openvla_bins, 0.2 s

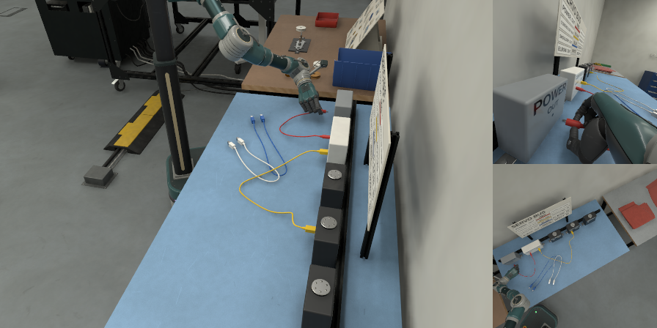R 295 -193 1524, 47 87 18, -21 31 -93, 1, tips 17 34 106, 18 55 110, 6 45 63, -10 43 56, -22 42 51. Base. Camera 845, -3 -78 -63

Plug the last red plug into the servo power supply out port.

131 128 127 126 138 127 0 128 128 128 128 128 128 128 128 128 128 128 128 128 128 128 128 128 128
